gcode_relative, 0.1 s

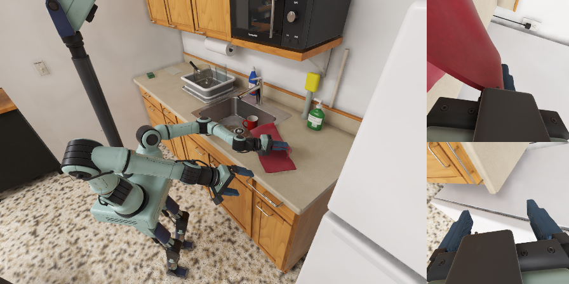R 477 -109 1070, 74 34 -57, 52 24 82, 94. L 666 194 1003, 98 14 -15, 14 9 99, 8. Camera 510 -637 1706, -18 76 -63, 98 15 -10

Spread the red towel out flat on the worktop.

T2 G91 G1 X5.6 Y-8.6 Z-8.9 A0.9 B0.6 C-0.2 S0.1
